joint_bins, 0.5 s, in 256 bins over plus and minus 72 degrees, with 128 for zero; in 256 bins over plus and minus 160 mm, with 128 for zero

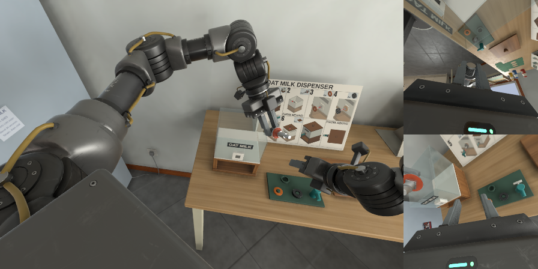R joints 74 22 -72 117 -71 -38 -26, 541 -4 209, 51 50 -71, 35 -87 -36, 47. L joints 94 33 -82 89 -71 23 36, 572 120 270, -3 -56 -83, 90 -38 23, 21. Torso joints 796. Base. Camera 115 50 655, 56 43 -71, 61 -79 0

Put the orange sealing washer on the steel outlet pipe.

147 110 95 93 131 163 128 108 152 117 85 114 130 145 92 0 128 128 128 128
